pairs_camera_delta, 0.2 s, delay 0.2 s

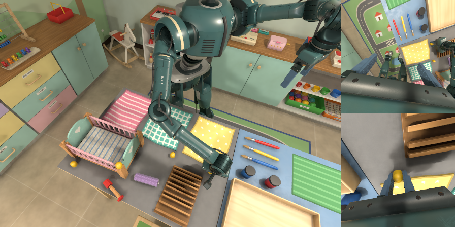R 193 273 834, 2 42 91, -94 -31 16, 24. L 450 -129 629, -4 59 81, -84 43 -35, 110. Base. Camera 846, 4 -59 -81

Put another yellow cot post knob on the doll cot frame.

R: position x=-20 y=-54 z=-60 rotation rx=-0.2 ry=+0.1 rz=+0.1 grip=-24 | L: position x=+0 y=+0 z=+0 | base forward=+0 left=+0 turn_left=+0.0
